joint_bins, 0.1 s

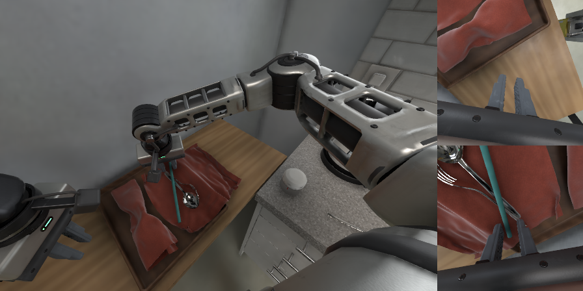R joints 89 13 -104 93 -106 75 87, 463 -3 39, 24 -2 -97, 6 100 -1, 24. L joints 104 55 -105 140 -87 82 -27, 281 172 113, 0 0 -100, -93 36 0, 16. Torso joints 477. Base. Head -22 45. Camera 116 -30 442, 66 -27 -71, -37 -93 0

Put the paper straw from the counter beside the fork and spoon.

128 128 128 128 128 128 128 45 128 128 128 128 128 128 128 36 128 128 128 128 128 128
